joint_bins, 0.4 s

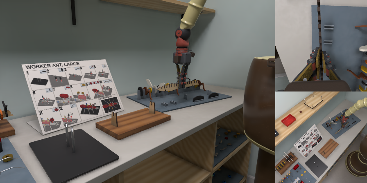R joints -25 15 52 86 0 27 -78, 495 220 123, 0 0 -100, 97 24 0, 5. Torso joints 352. Base. Camera -431 849 338, 90 -36 -23, -37 -93 0

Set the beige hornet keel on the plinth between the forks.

95 131 125 125 128 131 155 0 128 128 128 128
